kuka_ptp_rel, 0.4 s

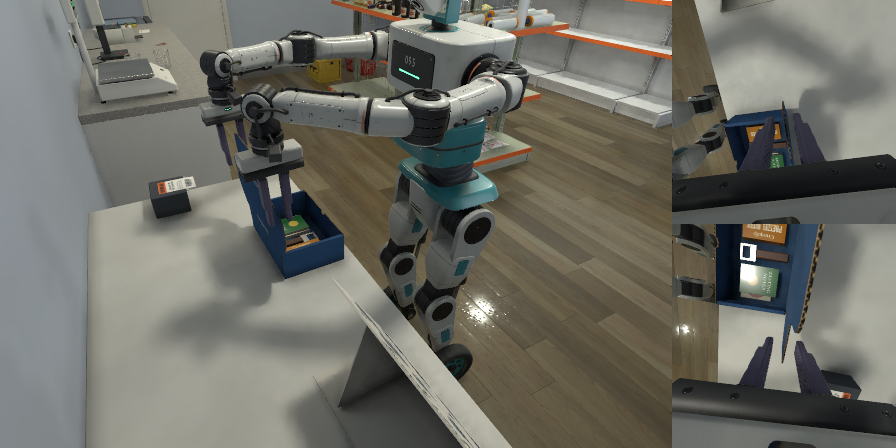R joints 92 10 -86 42 -91 96 -62, 612 -132 1003, -5 0 -100, 100 7 -5, 36. L joints 93 25 -88 59 92 -96 -52, 588 205 1005, -4 0 -100, 100 7 -4, 30. Torso joints 405. Base. Camera 761 954 1522, -31 -75 -58, -92 39 -1

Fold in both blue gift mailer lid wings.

R: PTP_REL {A1 -0.58, A2 -0.12, A3 -0.17, A4 -0.28, A5 -0.20, A6 -0.61, A7 -0.19}
L: PTP_REL {A1 -0.67, A2 -0.24, A3 -0.08, A4 -0.47, A5 -0.24, A6 0.39, A7 -0.26}
